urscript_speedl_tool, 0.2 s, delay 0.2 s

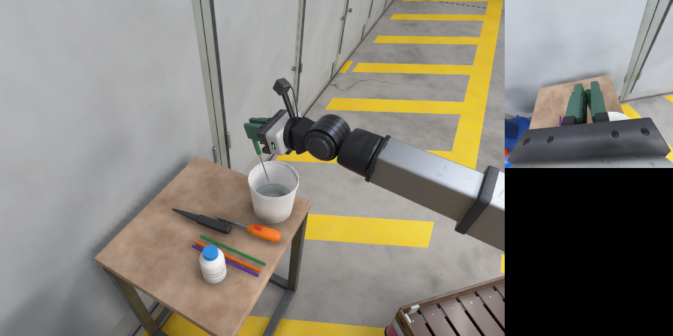R -11 477 606, -78 29 55, 57 -3 82, 10. Camera 1371, -2 71 71, 100 3 0

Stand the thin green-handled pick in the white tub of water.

speedl(in_tool([-0.183, 0.050, -0.096, -0.06, 0.49, 0.06]), a=5)
rq_move(255)
